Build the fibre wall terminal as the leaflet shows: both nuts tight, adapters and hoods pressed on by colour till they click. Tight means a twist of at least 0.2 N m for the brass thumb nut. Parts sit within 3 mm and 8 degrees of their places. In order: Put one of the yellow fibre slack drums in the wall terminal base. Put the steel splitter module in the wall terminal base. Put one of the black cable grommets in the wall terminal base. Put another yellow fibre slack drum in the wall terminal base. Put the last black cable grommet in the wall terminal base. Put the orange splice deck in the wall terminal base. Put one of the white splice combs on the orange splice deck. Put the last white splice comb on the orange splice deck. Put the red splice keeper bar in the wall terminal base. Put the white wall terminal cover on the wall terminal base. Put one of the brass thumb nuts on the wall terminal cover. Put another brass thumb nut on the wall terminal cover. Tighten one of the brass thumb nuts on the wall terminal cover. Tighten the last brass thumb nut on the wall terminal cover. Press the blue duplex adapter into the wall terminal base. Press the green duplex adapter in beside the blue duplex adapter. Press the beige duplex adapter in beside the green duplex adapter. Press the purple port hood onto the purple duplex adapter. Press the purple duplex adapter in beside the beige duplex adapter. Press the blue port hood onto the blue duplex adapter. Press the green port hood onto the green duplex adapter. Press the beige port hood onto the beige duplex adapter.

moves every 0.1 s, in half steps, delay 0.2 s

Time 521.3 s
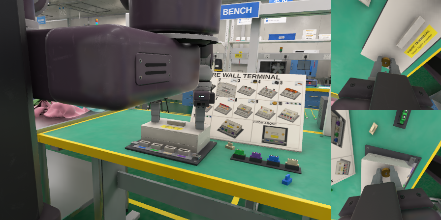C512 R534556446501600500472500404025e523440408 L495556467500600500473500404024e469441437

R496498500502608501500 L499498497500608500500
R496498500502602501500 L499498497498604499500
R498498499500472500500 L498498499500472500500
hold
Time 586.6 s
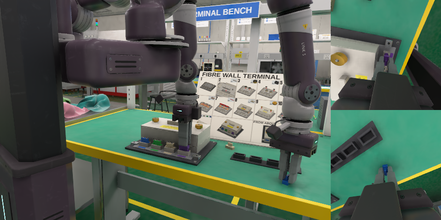C512 R584573388499600500566501425013e558451384 L520564426500600500453500412014e504439428

hold
R497498501501500498514
R497498501501500498513
hold
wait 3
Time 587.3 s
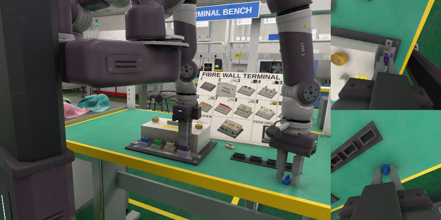C512 R584574388500600501566501425026e558451384 L520564426500600500453500412014e504439428

R500474500 L495476501500500500505
R502452501 L491454507
R505448508 L477442531
R507456511 L462440559
R507476509 L451452585
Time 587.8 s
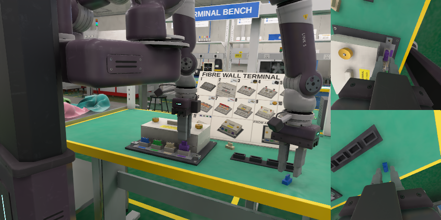C512 R585566388500600501566501425026e556445384 L518556429500600500453500412019e501431431

R501498503 L446470603
L444484613
L442490617
R496498500 L440494616
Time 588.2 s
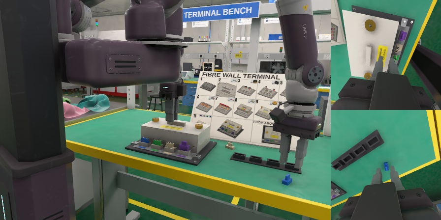C512 R586564390500600501566501425026e556443385 L506549450500600500453500412019e497422449

L439496617
L443498615
L441502614
L443508615
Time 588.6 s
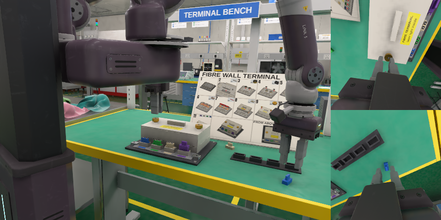C512 R586564390500600501566501425026e556443385 L492549475500600499453499412019e488422473

L443512619
L444512621
L447510620
L451512622
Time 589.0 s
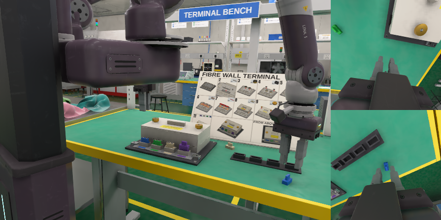C512 R586564390500600501566501425026e556443384 L479552499500600499453500412019e474425493

L452516620
L449516612
L446516598
L460512571
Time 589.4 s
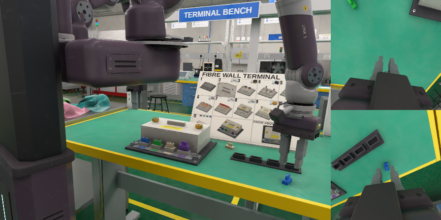C512 R585564390500600501566501425026e556443384 L468556523500600499453499412019e460431507

L476506544
L489502519
L495500504
hold
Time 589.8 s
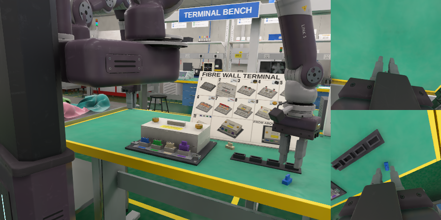C512 R585564390500600501566501425026e556443384 L462558534500600499453499412019e454435511

hold
R492520493 L498500499500500500500
R488540488500498500500
R491542492
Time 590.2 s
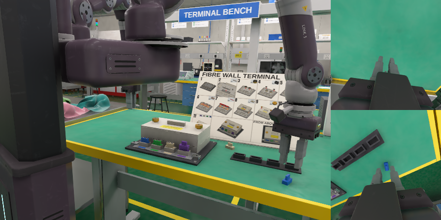C512 R585565389500600501566501425026e557445384 L462558534500600500453500412019e454435511

R496530500
R497516501
hold
hold
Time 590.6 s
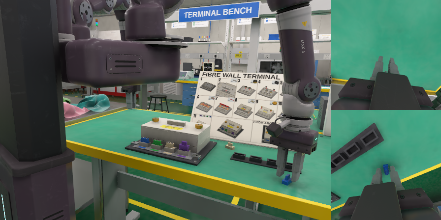C512 R584573389499600501567501426026e558451384 L462558534500600500453500412019e454435511

hold
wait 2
R501498498
hold
hold
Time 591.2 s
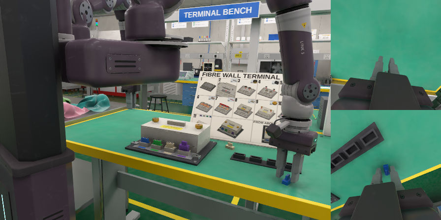C512 R584573388500600501567501426026e558451384 L462558534500600500453500412019e454435511

hold
R498498499500500500474
hold
hold
hold
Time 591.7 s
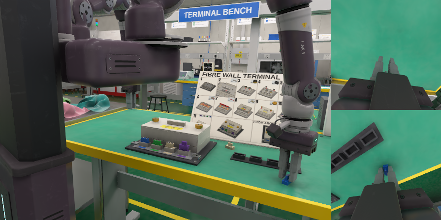C512 R584573388499600500567501426005e558451384 L462558534500600500453500412019e454435511

hold
hold
R498474499
R490450501
R454448522500502500500
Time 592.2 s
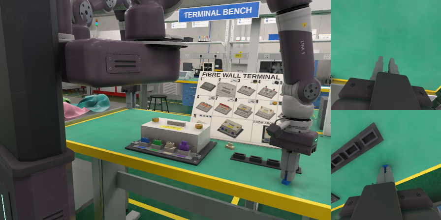C512 R584571388500600501567501426005e558449384 L462558534500600500453500412019e454435511

R418458547499506502500
R399468561499510502500
R389476564501514503500
R384478566502522501500
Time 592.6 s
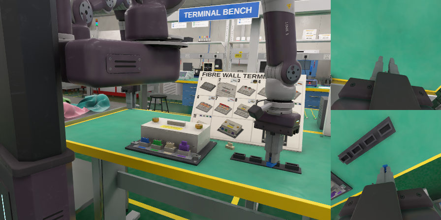C512 R570561397500600499564499423005e549437391 L462558534500600500453500412019e454435511

R384478566502528501500
R386476562502532504500
R389474557501538503500
R390476560501546503500
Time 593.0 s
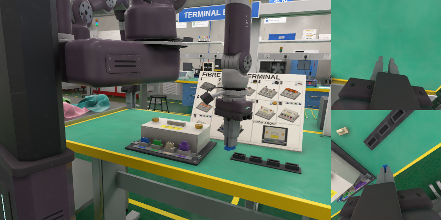C512 R545556411501600500547500412005e536430405 L462558534500600500453500412019e454435511

R387478568501552503500
R385482571502558504500
R390490572502562504500
R389496569502570504500
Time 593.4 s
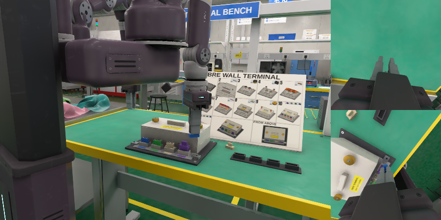C512 R520552425502600499510499401005e517426419 L462558534500600500453500412019e454435511

R388500563504572505500
R390504560505560503500
R398512553502542504500
R428530534501522503500
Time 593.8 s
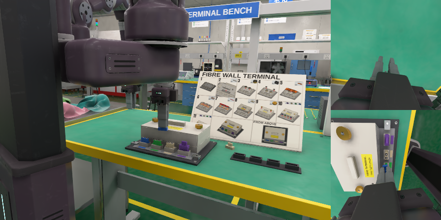C512 R496553439501600500462501408005e496426430 L462558534500600500453500412019e454435511

R465542516
R488532504
R497516498 L502496497
hold
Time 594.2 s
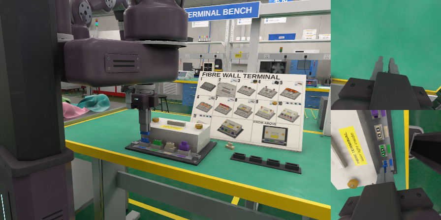C512 R486560444501600500453500412005e488434435 L462558535500600500453500412019e454435511

hold
hold
hold
hold
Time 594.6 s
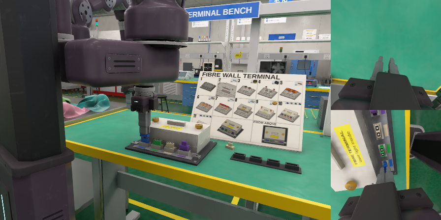C512 R486561444500600500453500412005e488434434 L462558534500600500453500412019e454435511

hold
hold
R500500496
hold
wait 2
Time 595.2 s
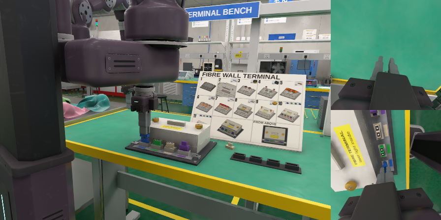C512 R486561444500600500453500412005e488435434 L462558534500600500453500412019e454435511

R501500498
R501504498
R501506498
R503508495
R503506495
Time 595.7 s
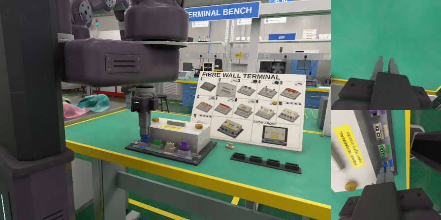C512 R486562444500600500453500412005e488436435 L462558534500600500453500412019e454435511

R500502500
R497502501
hold
R499498495
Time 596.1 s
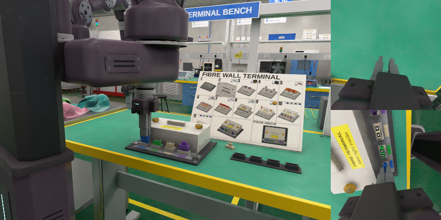C512 R486563444500600500453500412005e488437435 L462558534500600500453500412019e454435511

R502498492
R501500494
R500504496
R499508497
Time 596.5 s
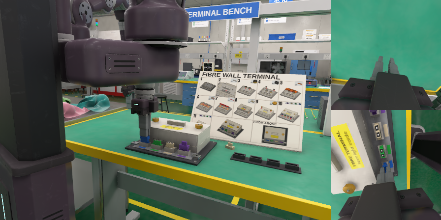C512 R487563444500600501453501412005e488437434 L462558534500600500453500412019e454435511

R499510497
R499510497
R500512496
R500514496
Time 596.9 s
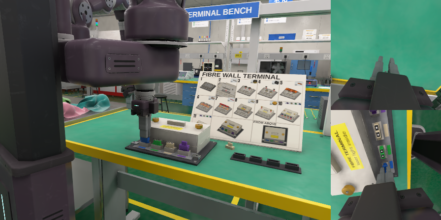C512 R486564444500600500453501412005e488438434 L462558534500600500453500412019e454435511

R501500498500500500500
hold
hold
R499500497
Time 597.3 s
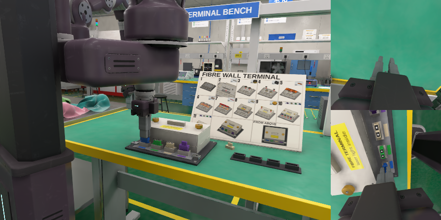C512 R486564444500600501453501412005e488438434 L462558535500600500453500412019e454435511

hold
hold
R499500497500500500514
R500500496500500500509
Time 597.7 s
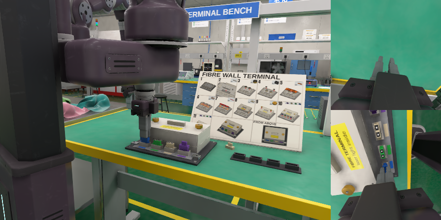C512 R486564444500600501453501412005e488438434 L462558534500600500453500412019e454435511

hold
hold
hold
hold
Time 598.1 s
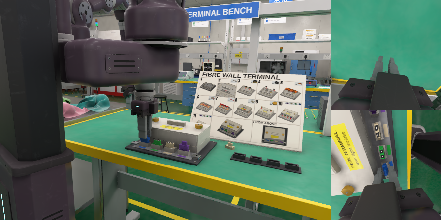C512 R486564444500600501453501412019e488438434 L462558534500600500453500412019e454435511

R499498497500500500505
hold
hold
hold
hold
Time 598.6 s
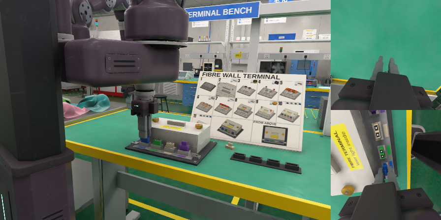C512 R486564444500600500453501412014e488438434 L462558534500600500453500412019e454435511

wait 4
R499478497500500500505 L525502494500490500507
R499454497 L553506490500478500500
R505440496500502500500 L587508487500464500500
R517434499500504500500 L612510488500452500500
R551446500500508500500 L627508487500446500500
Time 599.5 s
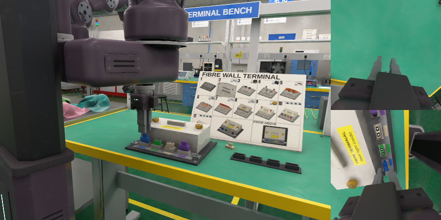C512 R486556444500600501452501412019e488429434 L473559533500600499467499405026e462438509

R587464498500512500500 L631508487501446498500
R611480501500516500500 L632508486501446498500
R621490500498518499500 L623508485501452498500
R619498499498518499500 L593508488501468498500
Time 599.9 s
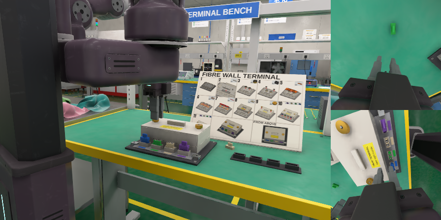C512 R503547445499600501445501416019e503420434 L501562531499600499508500400026e478446501

R615502499499516497500 L562506490499484497500
R597502497499514497500 L532504493499494497500
R576504497499512497500 L511504497501498498500
R565504497499510497500 L498502499
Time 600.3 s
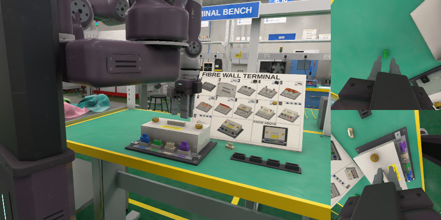C512 R527547445499600501436500424019e524420436 L516564529499600499524499403026e485453497

R571506498499510497500e550514486 L497502498
R592518502499514497500
R616532497498518496500
R622550498498516496500
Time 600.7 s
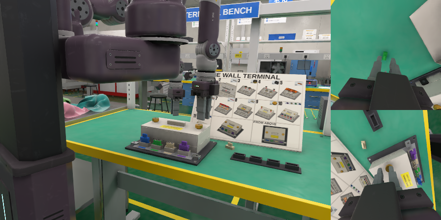C512 R541549446499600501430500428019e535423434 L516565529500600500524500403026e485454497

R590564498501510498500
R557552499501504498500
R532536498
R512522500
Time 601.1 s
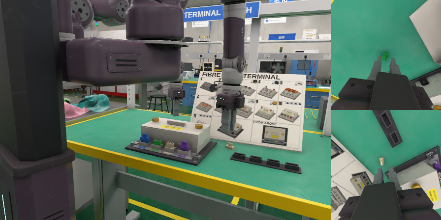C512 R562561446499600500424499435019e549437431 L517565529500600500524500403026e485453497

R500512500
hold
hold
hold
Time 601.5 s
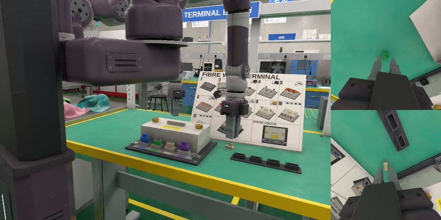C512 R564565447500600500424500435019e550440432 L516564529500600500524500403026e485453497

L498498499
hold
R498498499
R497498501
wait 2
R498518503500506500507 L493518500
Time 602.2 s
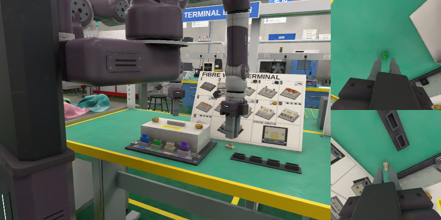C512 R564565447500600500424500434019e550440432 L516565529500600500524500403026e485453497

R498536511500508500500 L488536500
R498538508500506500500 L490536501500502500500
R498530499 L496526500
R499516497 L499512497
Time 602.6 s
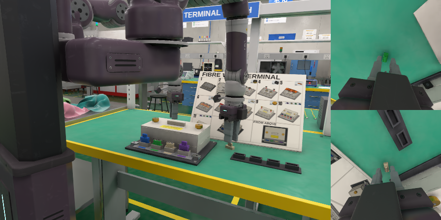C512 R563570448500600500422500437026e550444433 L515570530500600500524500403026e485457498

R499502497 L498504496
hold
hold
hold
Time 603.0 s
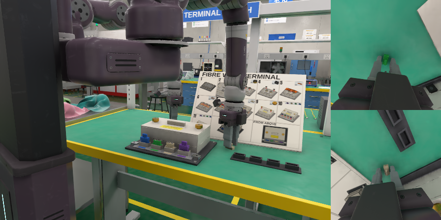C512 R563573448500600500422500438026e551448434 L514573530500600500523500403026e485460498

hold
L501496498
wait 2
L499498497
hold
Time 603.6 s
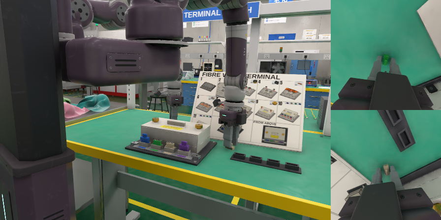C512 R563573448500600500422500438026e551448434 L515572529500600500523500403026e485460498

hold
R498498499500500500474 L498498499500500500474
hold
hold
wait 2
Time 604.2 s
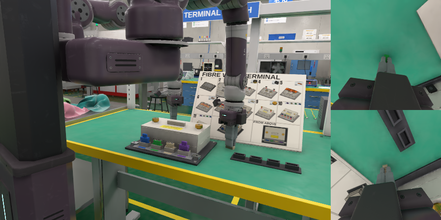C512 R563573448500600500422500438005e551448434 L515572529500600500523500403005e485460498

hold
R499476497
R496448495501498498500
R469426489500492500500
R440416483499486502500
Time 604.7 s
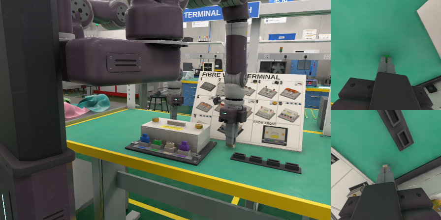C512 R563568448501600501422501437005e550443433 L515572530500600500523500403005e485460498

R421412476499482502500
R407414472499480502500
R392436470499476502500
R380462468497474501500
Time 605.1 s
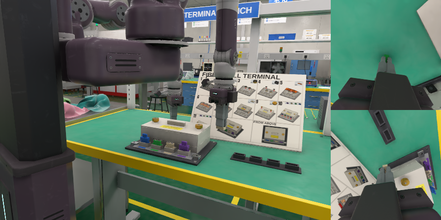C512 R548549443501600501430502428005e539423431 L515572529500600500523500403005e485460498

R374492465497472501500
R378514467499472502500
R390538469501478503500
R407554472501486503500e430562547 Le502502501
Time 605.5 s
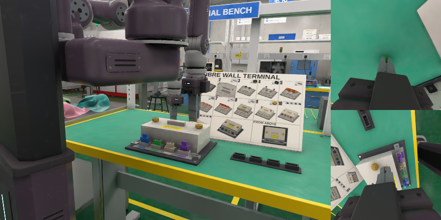C512 R521546436502600500447501415005e521419437 L515572529500600500523500403005e485460498

R441558481501492503500
R476552490
R494536494
R498518496
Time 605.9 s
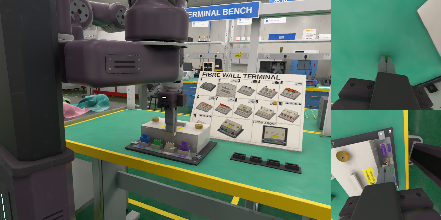C512 R508558432501600500453500412005e510433446 L515572530500600500523500403005e485460498

R499506497
hold
hold
hold
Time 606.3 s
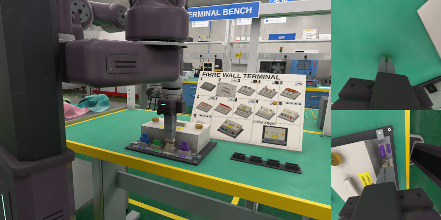C512 R508561432500600501453501412005e511436447 L515572530500600500523500403005e485460498

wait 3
R499502497
R499506497
R499508497
R500508496
R499508497
